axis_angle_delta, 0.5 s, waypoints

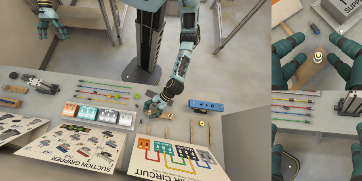R 447 -302 286, 58 34 -74, 50 -87 0, 112, tips 19 -66 131, 19 66 131, -19 66 131, -19 -66 131. L 484 350 77, 68 -21 -71, -29 -96 0, 34, tips 19 25 132, 19 -25 131, -19 -25 131, -19 25 131. Base. Camera 616 373 803, -26 -22 -94, -55 84 -4

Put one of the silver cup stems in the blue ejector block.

right position: 0.0 0.0 0.0; thumb: 0.0 0.0 0.0; index: 0.0 0.0 0.0; middle: 0.0 0.0 0.0; ring: 0.0 0.0 0.0
left position: 0.0 -0.1 0.0; gripper: 0.8; thumb: 0.0 -1.4 -0.1; index: 0.0 1.3 0.0; middle: 0.0 1.3 0.0; ring: 0.0 -1.3 0.0
base: 0.0 0.0 0.0
